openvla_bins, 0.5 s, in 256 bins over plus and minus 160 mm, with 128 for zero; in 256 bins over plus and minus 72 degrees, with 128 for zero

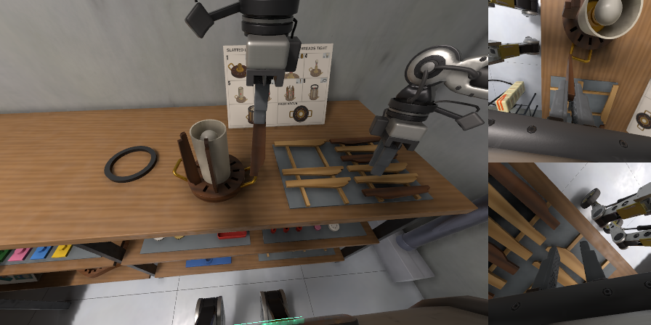R 322 8 401, -3 84 55, -46 47 -75, 31. L 28 -88 301, 0 67 74, 5 -74 67, 7. Base. Head -5 48. Camera 428, 0 -67 -74

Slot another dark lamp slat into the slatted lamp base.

142 136 130 143 105 107 71 118 128 133 128 149 151 1 128 128 128 128 128
